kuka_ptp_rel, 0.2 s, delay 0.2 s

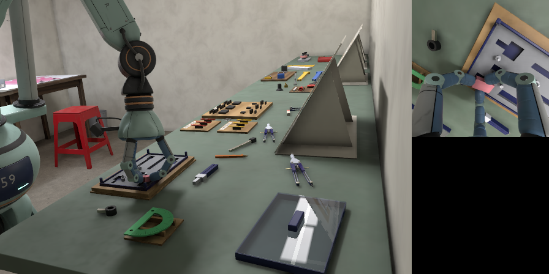R joints -15 31 115 -35 27 -50, 426 64 18, 9 -20 -98, -10 97 -21, 21, tips 0 -19 131, 16 7 132, -17 8 132. Torso joints 255. Base. Camera 900 -492 316, -48 83 -28, 88 48 -7

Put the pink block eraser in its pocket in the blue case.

PTP_REL {A1 0.27, A2 0.40, A3 -0.13, A4 0.39, A5 -0.45, A6 -0.16}
GRIP(5.8)
